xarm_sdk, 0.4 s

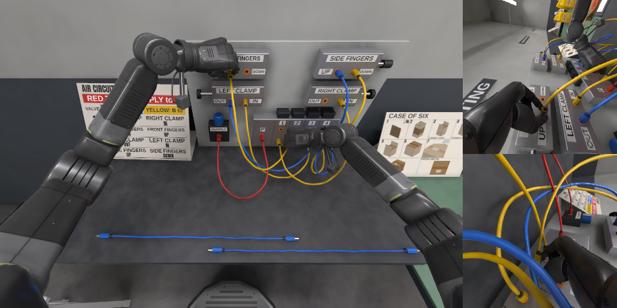R 610 -242 84, 72 -14 -68, 3 98 -17, 0, tips 28 42 121, 15 62 126, 7 45 62, -10 43 56, -22 42 51. L 608 5 368, 73 -24 -64, 0 94 -34, 0, tips 17 -35 124, 16 -58 125, 7 -44 68, -10 -40 60, -21 -40 54. Base. Head 0 48. Camera 69 -1 619, 67 0 -74, 0 -100 0
right.set_servo_cartesian([610.1, -242.0, 84.1, -165.7, 45.5, -171.5])
right.set_gripper_position(0)
right.move_thumb(27.7, 42.2, 121.3)
right.move_index(15.1, 61.9, 126.4)
right.move_middle(6.9, 44.7, 62.4)
right.move_ring(-9.7, 43.0, 56.0)
right.move_little(-21.7, 42.1, 50.9)
left.set_servo_cartesian([607.7, 4.5, 367.9, -152.0, 43.1, -160.2])
left.set_gripper_position(2)
left.move_thumb(16.8, -35.4, 123.5)
left.move_index(16.5, -57.6, 125.1)
left.move_middle(6.6, -43.6, 67.5)
left.move_ring(-10.0, -40.4, 59.5)
left.move_little(-21.3, -39.8, 53.9)
base.move(0.0, 0.0, 0.0)
head.move(0.0, 48.0)

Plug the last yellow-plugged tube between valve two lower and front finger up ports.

right.set_servo_cartesian([610.2, -241.8, 84.1, -165.6, 45.4, -171.5])
right.move_thumb(23.7, 58.3, 113.9)
right.move_index(18.1, 42.3, 119.4)
right.move_middle(6.9, 44.7, 62.5)
right.move_ring(-10.1, 43.4, 55.6)
right.move_little(-21.4, 42.1, 51.0)
left.set_servo_cartesian([617.5, 7.6, 367.5, -152.0, 43.3, -159.8])
left.set_gripper_position(0)
left.move_thumb(21.1, -73.7, 102.2)
left.move_index(24.7, -20.1, 101.5)
left.move_middle(6.6, -43.6, 63.7)
left.move_ring(-10.0, -41.1, 57.1)
left.move_little(-21.4, -41.1, 51.2)
